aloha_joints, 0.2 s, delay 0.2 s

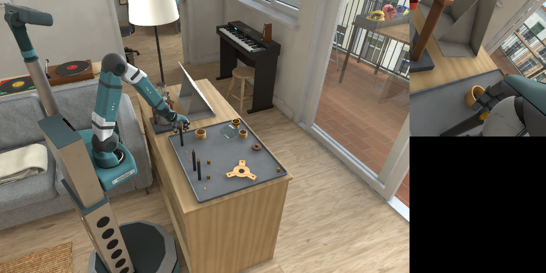R joints -2 16 137 -10 0, 495 34 119, 0 0 -100, 100 4 0, 42, tips 15 18 125, 21 75 126, 4 75 126. Torso joints 627. Base. Camera -251 -1056 1094, 51 60 -62, 74 -67 -4
[-0.043, 0.277, 2.393, -0.173, 0.000, 0.43, 0.015, 0.018, 0.125, 0.021, 0.075, 0.126, 0.004, 0.075, 0.126, 0.627, 0.000, 0.000, 0.000]

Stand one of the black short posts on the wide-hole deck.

[-0.043, 0.281, 2.387, -0.171, 0.000, 0.43, 0.015, 0.019, 0.124, 0.021, 0.075, 0.125, 0.004, 0.075, 0.125, 0.627, 0.000, 0.000, 0.000]
